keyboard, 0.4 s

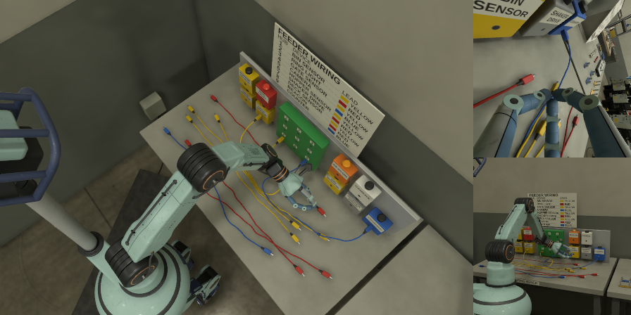R 207 1256 353, 67 50 -55, -35 -44 -83, 4, tips 0 -10 147, 9 5 147, -8 5 147. Base. Camera 1343, -5 92 40, 100 5 0

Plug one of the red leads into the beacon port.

> d33 f28 w3 q3 z28 thumb 0 -12 0 index 10 5 0 middle -10 6 0
